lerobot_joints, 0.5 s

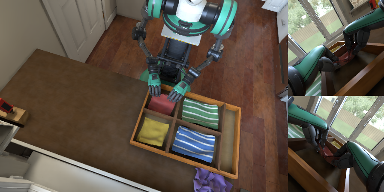R joints 10 19 -28 119 4 -39 21, 523 -29 789, 46 30 -84, 80 27 53, 0, tips 16 36 125, 23 50 126, 5 49 126, -13 47 122, -27 49 110. L joints 5 13 -20 120 10 -40 8, 522 48 790, 46 -29 -84, -81 26 -53, 0, tips 16 -37 126, 23 -51 126, 5 -51 127, -13 -49 122, -27 -49 109. Torso joints 190. Base. Camera 1083 -18 1764, -47 -8 -88, -30 95 7
{"right_j1.pos": 10.3, "right_j2.pos": 19.5, "right_j3.pos": -27.6, "right_j4.pos": 118.5, "right_j5.pos": 4.0, "right_j6.pos": -39.0, "right_j7.pos": 21.4, "right_grip.pos": 0, "right_thumb_x.pos": 16.0, "right_thumb_y.pos": 35.7, "right_thumb_z.pos": 125.2, "right_index_x.pos": 22.5, "right_index_y.pos": 50.4, "right_index_z.pos": 125.7, "right_middle_x.pos": 5.1, "right_middle_y.pos": 49.4, "right_middle_z.pos": 126.3, "right_ring_x.pos": -12.8, "right_ring_y.pos": 47.5, "right_ring_z.pos": 122.3, "right_little_x.pos": -27.1, "right_little_y.pos": 48.5, "right_little_z.pos": 109.6, "left_j1.pos": 5.4, "left_j2.pos": 13.2, "left_j3.pos": -20.1, "left_j4.pos": 120.0, "left_j5.pos": 9.9, "left_j6.pos": -40.3, "left_j7.pos": 8.0, "left_grip.pos": 0, "left_thumb_x.pos": 16.0, "left_thumb_y.pos": -36.6, "left_thumb_z.pos": 125.9, "left_index_x.pos": 22.6, "left_index_y.pos": -51.1, "left_index_z.pos": 125.9, "left_middle_x.pos": 4.6, "left_middle_y.pos": -51.1, "left_middle_z.pos": 126.7, "left_ring_x.pos": -13.0, "left_ring_y.pos": -48.8, "left_ring_z.pos": 122.2, "left_little_x.pos": -27.4, "left_little_y.pos": -48.7, "left_little_z.pos": 109.0, "t1.pos": 189.6, "forward.pos": 0.0, "left.pos": 0.0, "turn_left.pos": 0.0}

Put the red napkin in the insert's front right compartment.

{"right_j1.pos": 11.3, "right_j2.pos": 19.9, "right_j3.pos": -27.8, "right_j4.pos": 118.7, "right_j5.pos": 7.1, "right_j6.pos": -44.3, "right_j7.pos": 21.8, "right_grip.pos": 1, "right_thumb_x.pos": 19.1, "right_thumb_y.pos": 67.7, "right_thumb_z.pos": 110.5, "right_index_x.pos": 18.6, "right_index_y.pos": 31.6, "right_index_z.pos": 116.7, "right_middle_x.pos": 4.8, "right_middle_y.pos": 39.1, "right_middle_z.pos": 120.9, "right_ring_x.pos": -12.6, "right_ring_y.pos": 46.9, "right_ring_z.pos": 122.0, "right_little_x.pos": -27.1, "right_little_y.pos": 48.5, "right_little_z.pos": 109.6, "left_j1.pos": 6.2, "left_j2.pos": 13.1, "left_j3.pos": -20.0, "left_j4.pos": 120.0, "left_j5.pos": 11.7, "left_j6.pos": -46.1, "left_j7.pos": 9.1, "left_grip.pos": 0, "left_thumb_x.pos": 19.0, "left_thumb_y.pos": -71.5, "left_thumb_z.pos": 109.9, "left_index_x.pos": 19.0, "left_index_y.pos": -32.5, "left_index_z.pos": 117.9, "left_middle_x.pos": 5.0, "left_middle_y.pos": -41.2, "left_middle_z.pos": 121.5, "left_ring_x.pos": -12.5, "left_ring_y.pos": -47.5, "left_ring_z.pos": 122.0, "left_little_x.pos": -27.5, "left_little_y.pos": -49.3, "left_little_z.pos": 109.0, "t1.pos": 189.6, "forward.pos": 0.0, "left.pos": 0.1, "turn_left.pos": 0.0}
